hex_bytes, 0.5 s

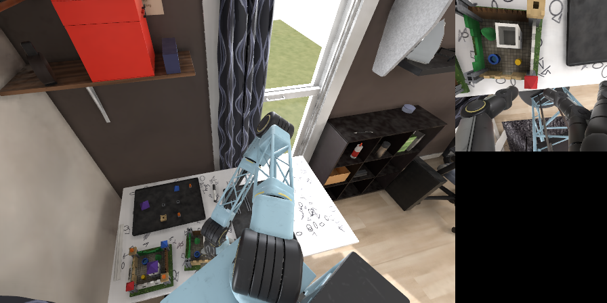R -46 1082 340, 2 100 0, 100 -2 8, 49, tips 0 -37 176, 30 125 157, 0 35 178, -30 124 157. Base. Camera 1229, 0 72 69, 100 0 0

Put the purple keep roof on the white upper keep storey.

8DC7567A0800800800AB480080080080080080080080E7FF800800800800800800
